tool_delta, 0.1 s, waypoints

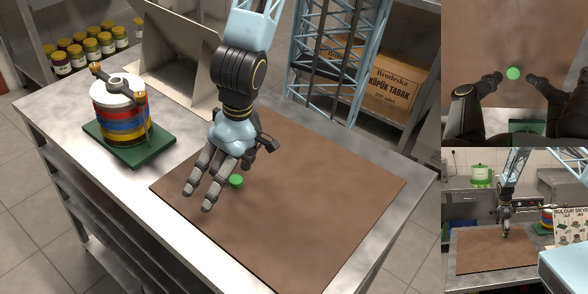R 31 657 600, 0 100 0, -69 0 -73, 48, tips 0 -36 176, 30 125 157, 0 34 178, -30 122 159. Base. Camera 718, 0 69 72, 100 1 0

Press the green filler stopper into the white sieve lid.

R500500506500500500492t500505500i500497503m500492499r500501499 B500500500
